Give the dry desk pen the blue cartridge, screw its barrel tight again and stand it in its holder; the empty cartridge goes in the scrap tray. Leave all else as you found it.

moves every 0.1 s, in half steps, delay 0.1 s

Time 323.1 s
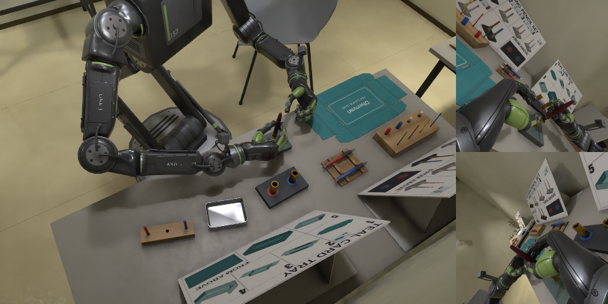C557 R541698401548500588588499452009t515535624i524559625m506559626r490540561l479540555e424683365 L557704420440500420420500560024t515473624i524434625m506433625r491460566l479461559e524716535

Rr500501497l500501498
hold
R498496501 L496498499
R498494501r499501498l500501498 L493498496
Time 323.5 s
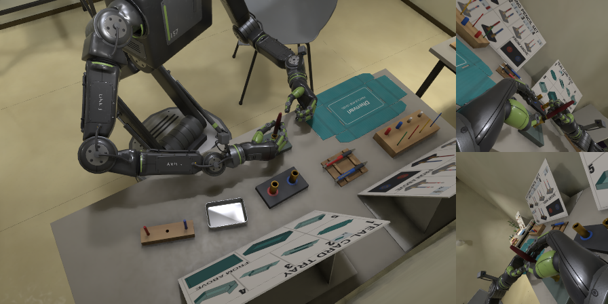C557 R541698401548500588588499452009t515535624i524559625m506559626r490541558l479541553e424683365 L557704420441500420420500559024t515473624i524434625m506433625r491460566l479461559e524716535

R498492501 L490498492
R499490502 L487498489
R499488502 L486500487
R499486502 L486502487
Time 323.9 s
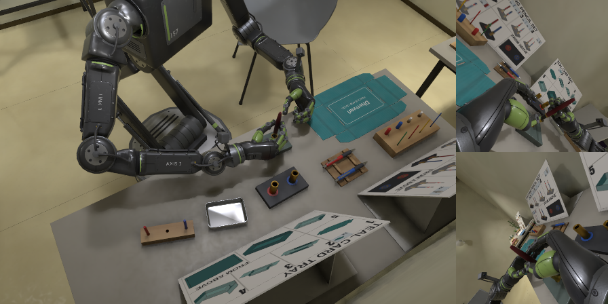C557 R541696401548500588588499452009t515535624i524559625m506559626r490542556l478542551e424683365 L555704418440500420420500560024t515473624i524434625m506433625r491460566l479461559e524717534

R499486502 L484502488
R501488502 L484502486
R500488500 L484502486
R498490501 L481500484
